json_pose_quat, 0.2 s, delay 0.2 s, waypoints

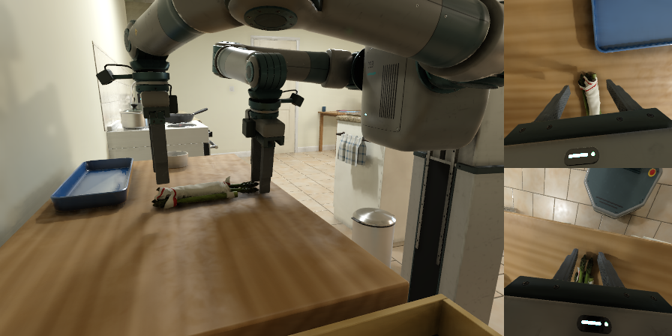R 449 52 25, 3 -21 -98, -23 95 -21, 49. L 670 109 76, 0 0 -100, 26 -97 0, 90. Base. Camera 539 742 235, -10 -96 -24, -99 11 -2
{"right": {"position": [0.449, 0.052, 0.025], "rotation": [0.005, -0.115, 0.988, -0.105], "gripper": 0.049}, "left": {"position": [0.670, 0.109, 0.076], "rotation": [0.002, 0.992, 0.129, -0.001], "gripper": 0.090}, "base": [0.000, 0.000, 0.000]}

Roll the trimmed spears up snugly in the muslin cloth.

{"right": {"position": [0.469, 0.056, 0.023], "rotation": [0.007, -0.115, 0.988, -0.105]}, "left": {"position": [0.671, 0.109, 0.075], "rotation": [-0.001, 0.992, 0.129, 0.000]}}
